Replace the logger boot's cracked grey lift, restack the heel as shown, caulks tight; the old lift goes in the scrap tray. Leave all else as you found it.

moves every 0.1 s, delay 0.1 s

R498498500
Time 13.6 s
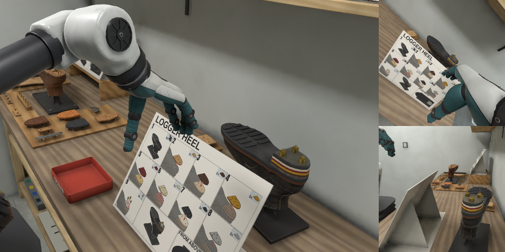C526 R490574384500600500572500570096t515488623i521606624m504606625r487607622l472604602e418552314

R498495500
R497486499e500491496
R496477499501500499500e499480494
R496470498e498472495
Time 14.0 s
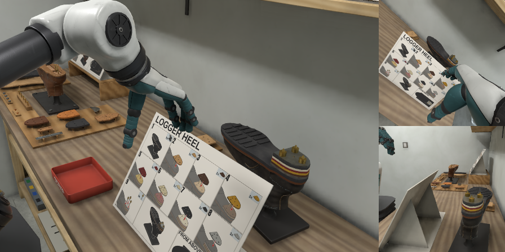C526 R490571383500600500572500570096t515488623i521606624m504606625r487607622l472604602e418550314

R497472500e499471500
R500477502e501473500
R501482503499500500500e504476497
R502489503e507481494
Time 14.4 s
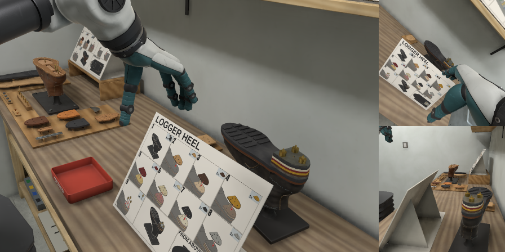C526 R489561383500600501572499570096t515488623i521606624m504606625r487607622l472604602e416538314

R501496502
R500500502
hold
R499496501500500500500
